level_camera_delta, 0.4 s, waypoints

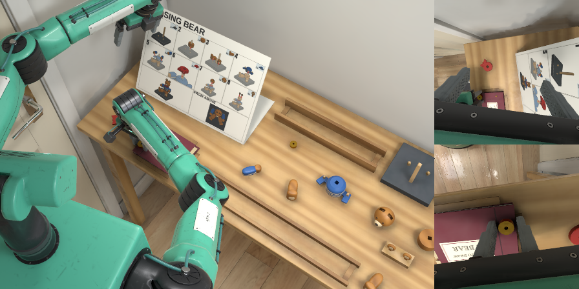R -298 1493 907, 0 100 -1, -84 1 55, 31. L -287 1234 1117, -33 94 7, 77 23 60, 110. Base. Camera 1522, -4 86 52, 100 4 0

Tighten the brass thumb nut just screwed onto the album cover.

R500500500499387500500 L500500500500500500500 B500500500
